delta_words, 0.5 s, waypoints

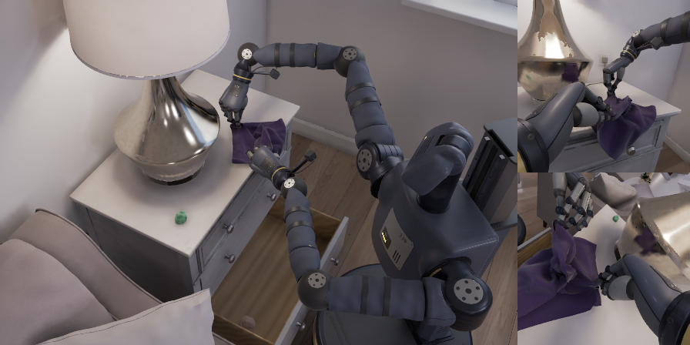R -59 1222 1292, -1 100 -2, -47 -2 -88, 0, tips 15 53 120, 24 56 127, 5 38 118, -10 43 56, -22 41 51. L 34 1211 1151, 2 61 80, 80 47 -37, 0, tips 13 -42 126, 25 -47 125, 6 -52 128, -12 -74 122, -22 -42 51. Camera 2007, 1 75 66, 100 -1 0

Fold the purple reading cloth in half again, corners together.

R right 2 up 28 near 8t504521488i495479491m500498499r500500500l500501501 L right 0t507461481i493516492m498522486r500500500l500501500
